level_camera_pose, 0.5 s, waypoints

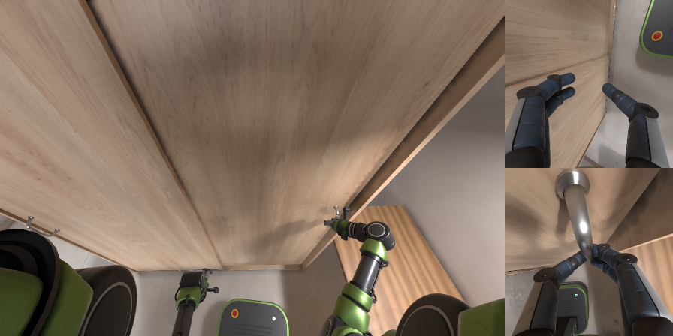R 378 798 357, 6 83 56, 100 0 -10, 0, tips 0 -9 145, 12 2 145, -12 9 146. L -222 1025 167, 5 87 50, -9 50 -86, 40, tips 0 29 146, 12 -28 147, -12 -28 147. Base. Head 6 49. Camera 1847, 0 75 66, 100 0 0
R595699339506583556600500490000t500500500i500500500m500500500 L445756292505587550491550414040t500500500i500500500m500500500 B500500500 E500500

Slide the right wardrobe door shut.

R597699339506583556600500490000t500522488i500485492m500483492 L445756292505587550491550414039i500501500
